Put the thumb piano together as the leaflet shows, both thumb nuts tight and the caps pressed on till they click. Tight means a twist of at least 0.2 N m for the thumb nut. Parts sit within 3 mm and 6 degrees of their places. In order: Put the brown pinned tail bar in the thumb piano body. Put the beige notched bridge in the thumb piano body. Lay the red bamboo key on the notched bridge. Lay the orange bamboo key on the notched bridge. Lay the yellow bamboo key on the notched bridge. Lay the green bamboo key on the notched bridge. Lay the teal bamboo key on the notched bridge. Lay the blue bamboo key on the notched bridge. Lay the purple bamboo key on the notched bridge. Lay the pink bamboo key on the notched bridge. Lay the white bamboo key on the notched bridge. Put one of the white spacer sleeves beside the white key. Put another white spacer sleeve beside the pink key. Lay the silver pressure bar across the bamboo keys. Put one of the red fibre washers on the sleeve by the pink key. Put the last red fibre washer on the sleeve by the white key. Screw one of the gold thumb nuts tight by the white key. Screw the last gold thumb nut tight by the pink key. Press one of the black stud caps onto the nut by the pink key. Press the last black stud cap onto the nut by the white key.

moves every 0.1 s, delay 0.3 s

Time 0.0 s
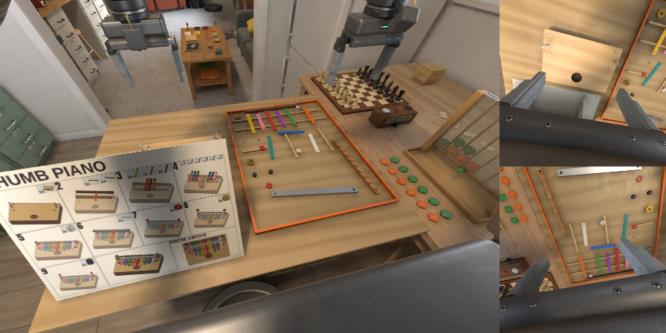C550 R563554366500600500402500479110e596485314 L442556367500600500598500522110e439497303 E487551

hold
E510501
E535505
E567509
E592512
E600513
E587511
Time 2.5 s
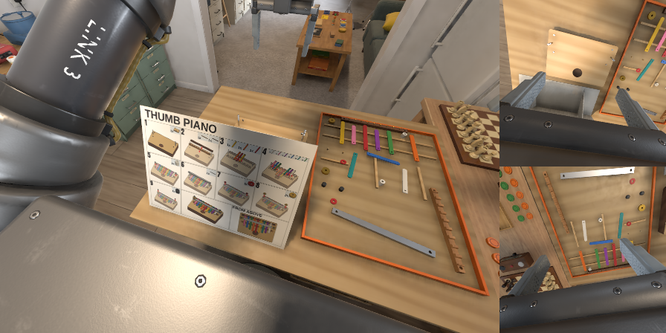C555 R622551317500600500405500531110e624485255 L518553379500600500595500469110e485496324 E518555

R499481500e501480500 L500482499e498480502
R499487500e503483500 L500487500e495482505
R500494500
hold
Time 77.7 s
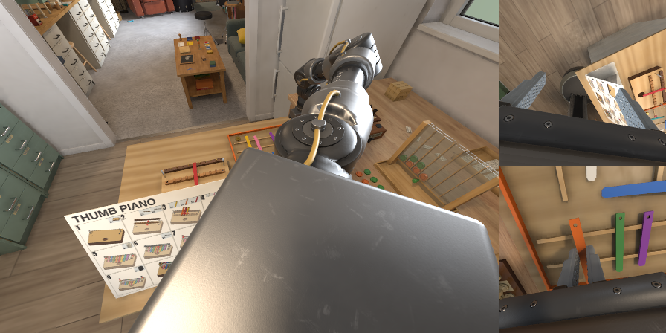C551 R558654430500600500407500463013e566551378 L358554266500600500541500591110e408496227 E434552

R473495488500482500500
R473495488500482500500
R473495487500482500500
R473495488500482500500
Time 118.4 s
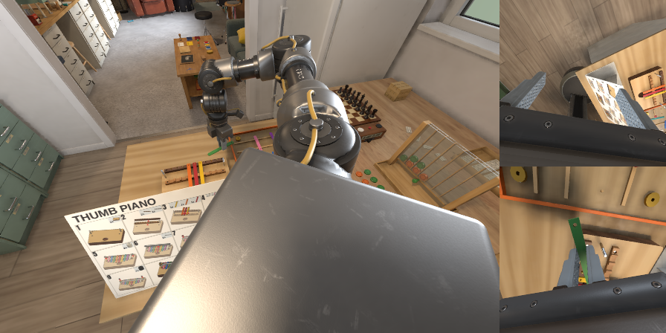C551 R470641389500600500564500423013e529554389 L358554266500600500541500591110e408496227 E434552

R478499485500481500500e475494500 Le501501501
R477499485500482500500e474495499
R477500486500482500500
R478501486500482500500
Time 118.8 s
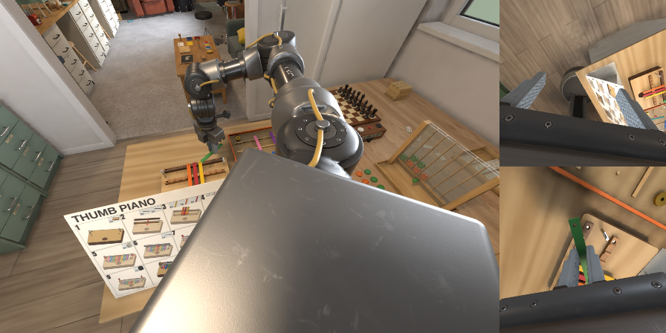C551 R461640384500600500582500443013e519552389 L358554266500600500541500591110e408496227 E434552

R479500486500482500500e476493496
R479500486500482500500e475492496
R477499486500482501500
R477500486500481500500
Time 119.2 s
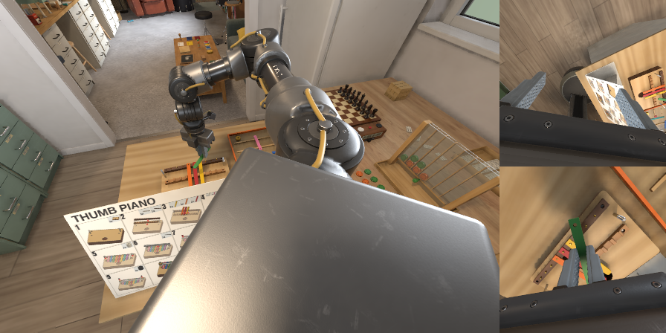C551 R452641377500600500594500467013e508551388 L358554266500600500541500591110e408496227 E434552

R477499486500481500500
R478500486500482500500
R478502486500482501500
R478506486500483500500
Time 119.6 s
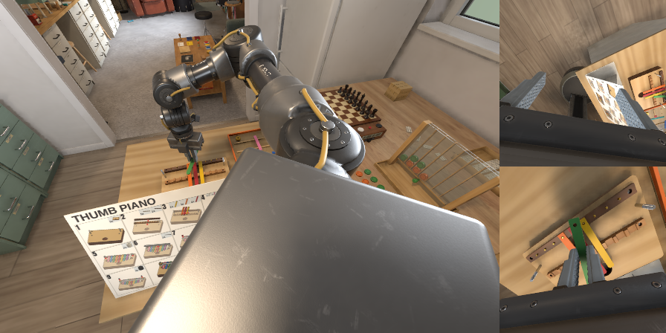C551 R442641372500600500600500494013e498549386 L358554266500600500541500591110e408496227 E434552

R482515489500486500500
R488523492500490500500
R495523496
R498517499500499501500
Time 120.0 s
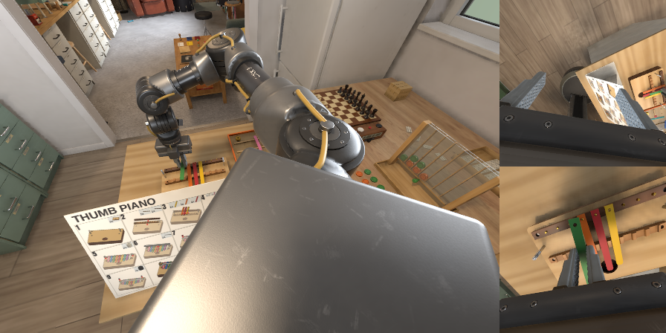C551 R433643366500600500598500519013e487549383 L358554266500600500541500591110e408496227 E434552

R500509500
R501503500
hold
hold
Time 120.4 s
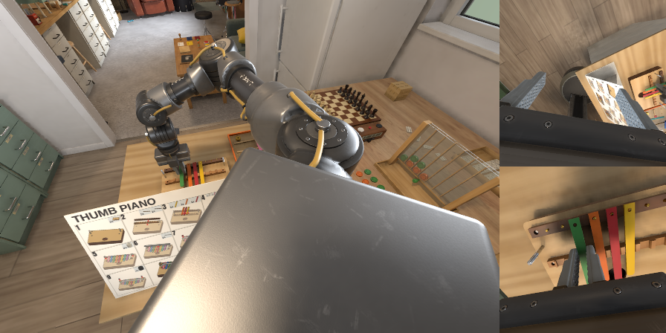C551 R431651365500600500597500525013e483554380 L358554266500600500541500591110e408496227 E434552

hold
R501500500
R502501500
R502501500500499500500
R501501500
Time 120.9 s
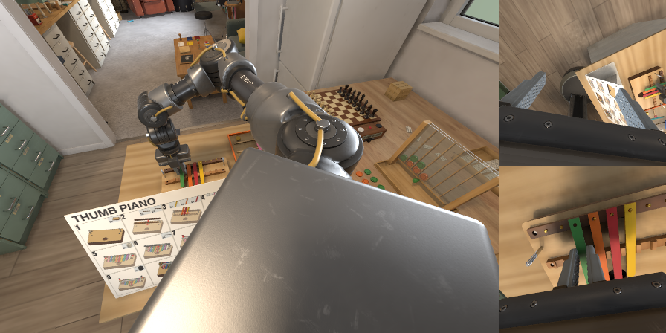C551 R431651365500600500597500525013e483555380 L358554266500600500541500591110e408496227 E434552

R501501500
hold
hold
hold
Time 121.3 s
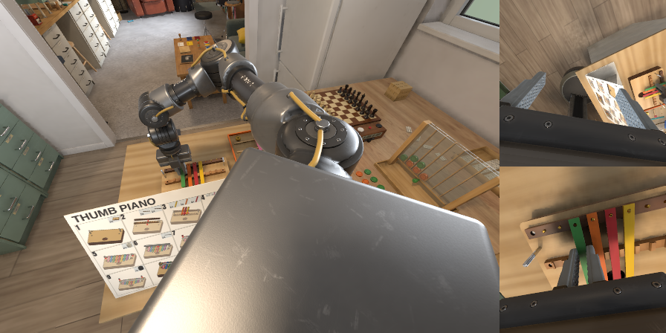C551 R432652365500600500597500526013e484555381 L358554266500600500541500591110e408496227 E434552

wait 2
R500501499500501500500
R500502499
R500502500
R500502500
R500503500
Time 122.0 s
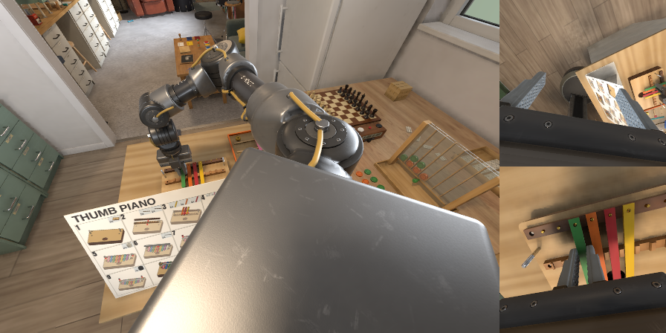C551 R432653365500600500597500525013e484555381 L358554266500600500541500591110e408496227 E434552

hold
hold
R500500500
hold
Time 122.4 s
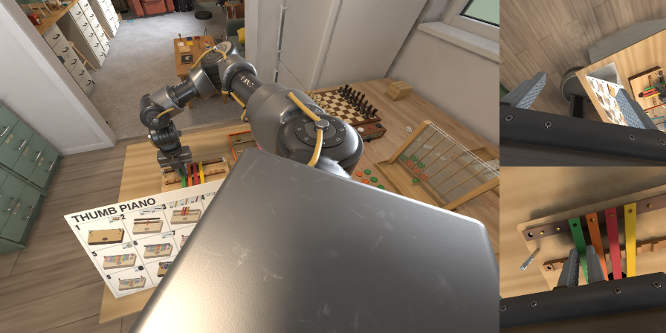C551 R432654365500600500597500525013e483556380 L358554266500600500541500591110e408496227 E434552

hold
hold
R501500500500500500515
R501500500500500500506
hold
R500500500
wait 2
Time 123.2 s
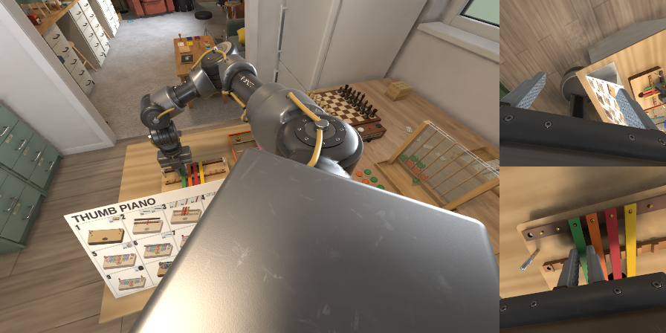C551 R432654365500600500597500525015e484556381 L358554266500600500541500591110e408496227 E434552

hold
hold
R501494500
R501488500e500490501
R501485501
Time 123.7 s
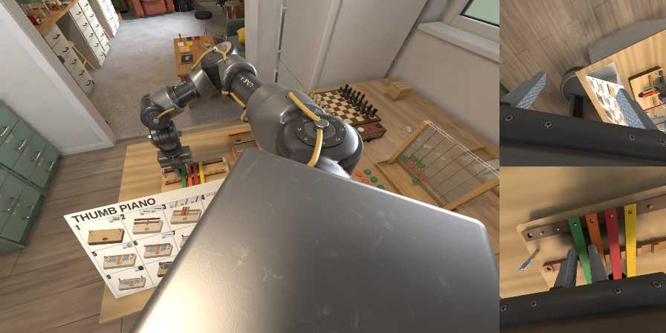C551 R432654365500600500597500525019e484556381 L358554266500600500541500591110e408496227 E434552

R501486501
R501489500
R499491500
R499495500
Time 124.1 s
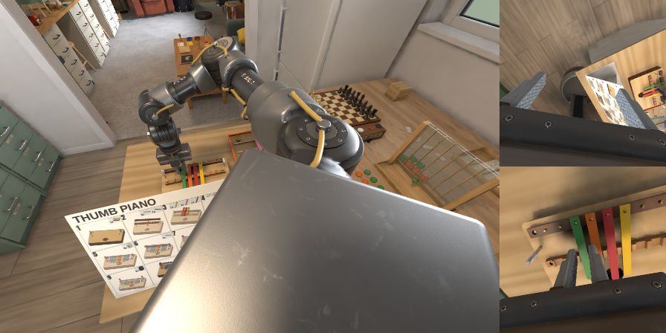C551 R432650365500600500597500525019e484554381 L358555266500600500541500591110e408497227 E434552

hold
hold
R508493502
R516487505500501500500
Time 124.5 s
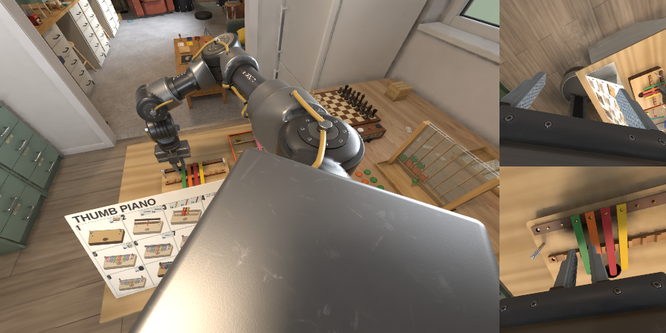C551 R432647365500600500597500525019e485552381 L358555266500600500541500591110e408497227 E434552

R527485508
R535487510500502500500
R541491511
R541496511500502499500
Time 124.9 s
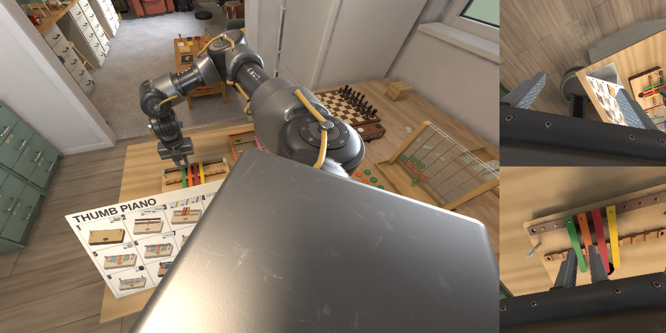C551 R437643367500600500597500524019e488550383 L358555266500600500541500591110e408497227 E434552

R542499511500502499500
R542501512500502500500
R543501512500502500500
R543500512500503500500
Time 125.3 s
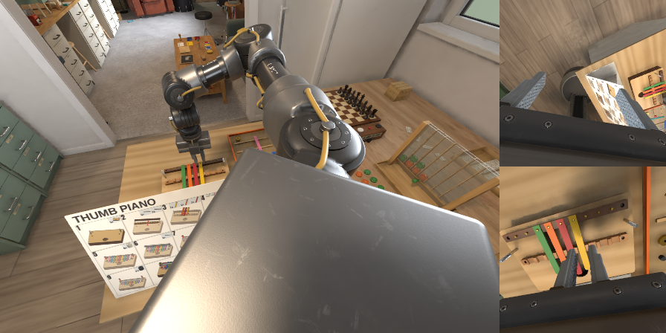C551 R453640371500600500598500522019e504549387 L358554266500600500541500591110e408497227 E434552

R542501512
R541503512500502500500
R542505511500502499500
R542506509500502499505
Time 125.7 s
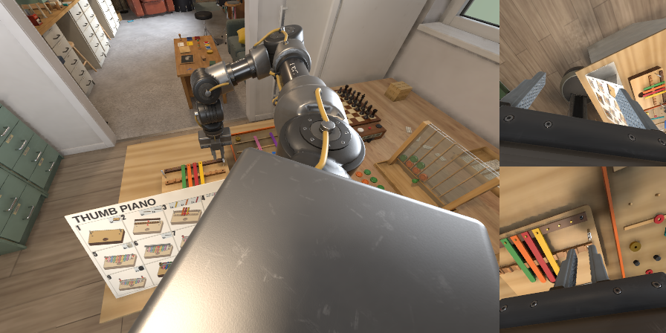C551 R471641376500600500598500518019e523549389 L358555266500600500541500591110e408497227 E434552

R542508509500502500500
R542510510500502500500
R540513510
R538516509500501500500
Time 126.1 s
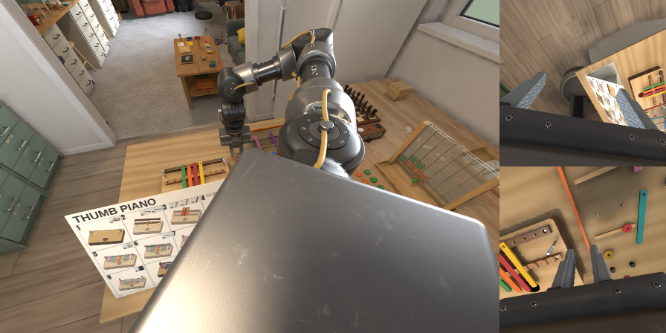C551 R489643381500600500599500515024e541550387 L358555266500600500541500591110e408497227 E434552

R538518508500501500500e530503488
R538518508500502500505e528503487
R535519508e523502489 Le500499499
R529518507500501500500e515500492
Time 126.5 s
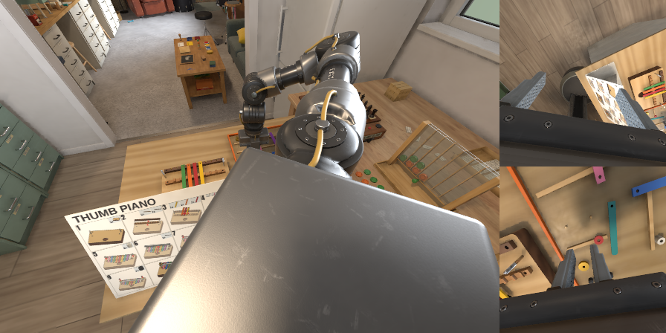C551 R505649385500600500599500513024e557550382 L358554266500600500541500591110e408496227 E434552

R517517504e505501497
R507515502
R500508501
R500503500
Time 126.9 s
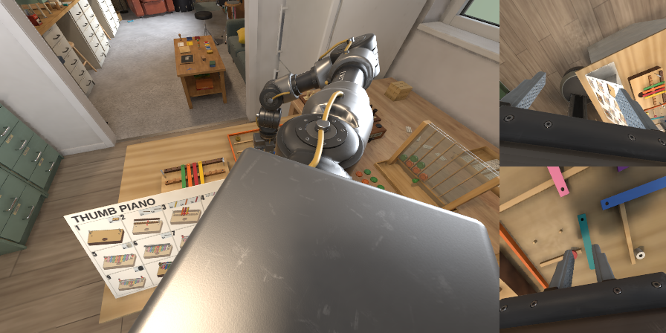C551 R518656388500600500599500512029e566551378 L357554266500600500541500591110e408496227 E434552

R500500500500500500503
hold
hold
R500500500500500500494
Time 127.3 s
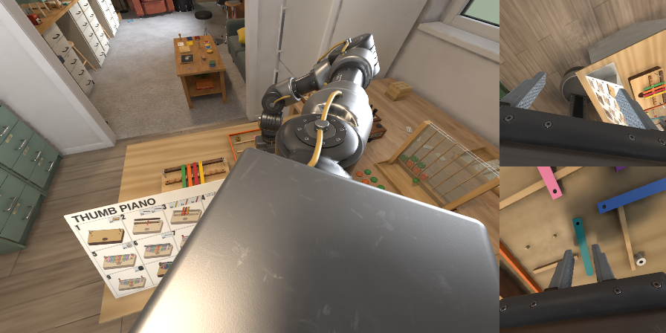C551 R520660388500600500599500512029e566551378 L358554266500600500541500591110e408496227 E434552

hold
hold
hold
R500502499
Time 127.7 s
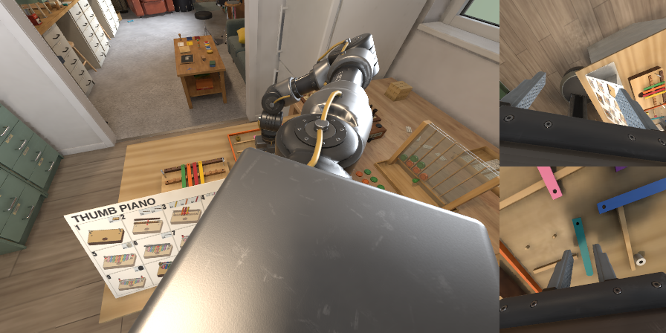C551 R519660389500600500599500512026e566551378 L358554266500600500541500591110e408496227 E434552

R500505499
R500509499501501500500
R500511500501501500503
R500511500
R500510499500500500497
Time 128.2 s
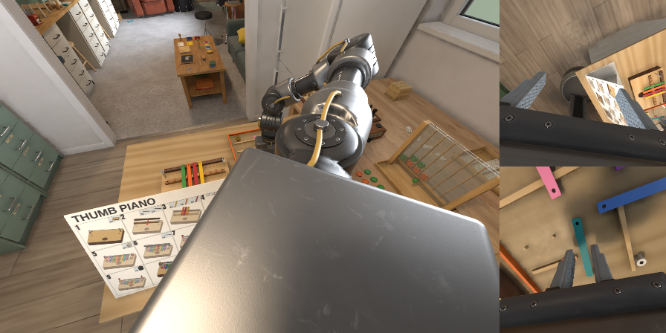C551 R519660388500600500599500512026e565551378 L358554266500600500541500591110e408496227 E434552

R500508499
R500505500
R500502500
R500500500500500501506
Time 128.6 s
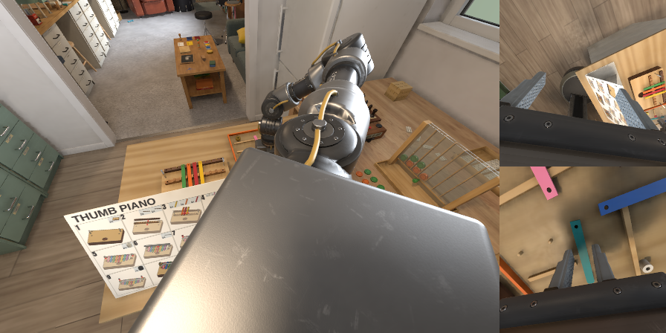C551 R520665388501600500599499511029e562552380 L358554266500600500541500591110e408496227 E434552

R500500500
R500500499500500500500
R500500499
hold
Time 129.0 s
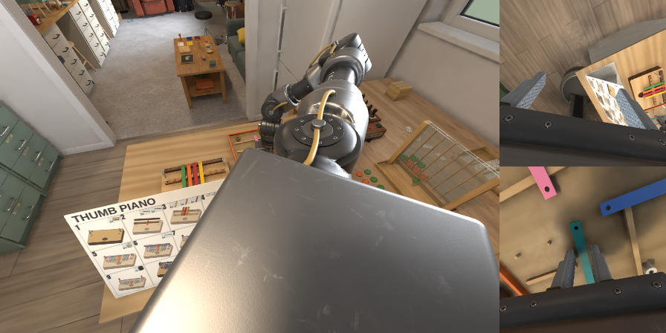C551 R519667388500600500599500511025e561552380 L358554266500600500541500591110e408496227 E434552

hold
hold
R500499500500500500494
hold
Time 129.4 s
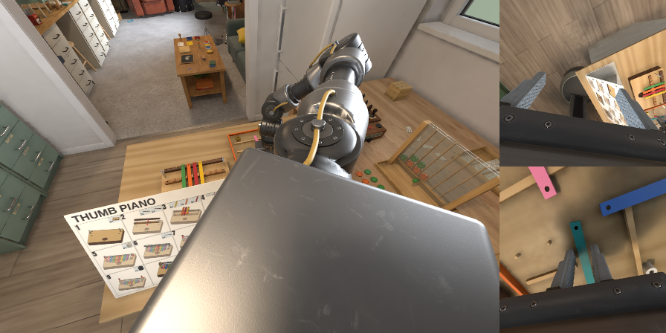C551 R519667388500600500599500511025e561552380 L358554266500600500541500591110e408496227 E434552

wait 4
R500500499500500500481
hold
hold
hold
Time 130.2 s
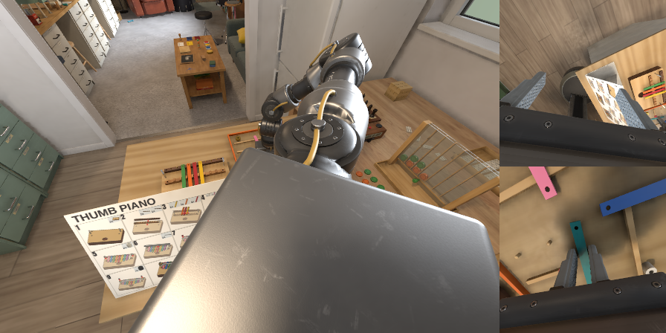C551 R519667388500600500599500511019e561552380 L358554266500600500541500591110e408496227 E434552

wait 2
R500490500
R499479500
R494469498
R487466494500499500500
